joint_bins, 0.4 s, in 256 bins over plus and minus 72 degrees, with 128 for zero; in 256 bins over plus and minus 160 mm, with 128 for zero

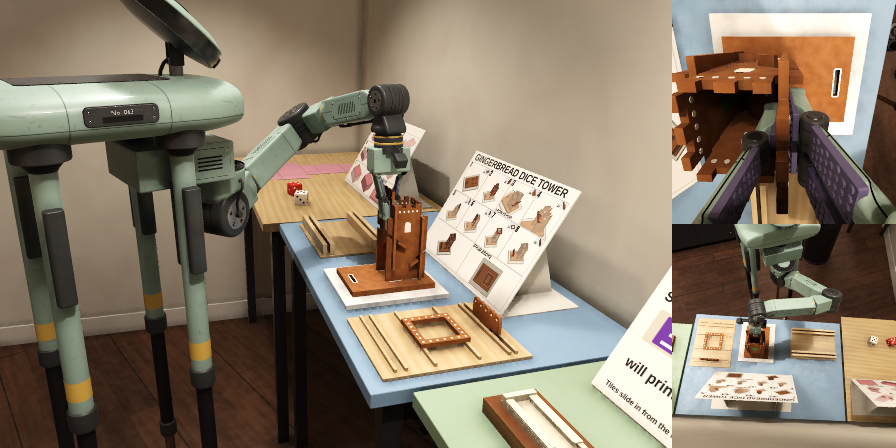R joints -26 112 64 114 58 98 16, 522 -250 1041, -2 -8 -100, -93 38 -1, 6. Torso joints 618. Base. Camera -288 -1116 1418, 57 75 -32, 80 -61 1

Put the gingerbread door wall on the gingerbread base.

127 127 130 130 129 126 127 0 128 128 128 128
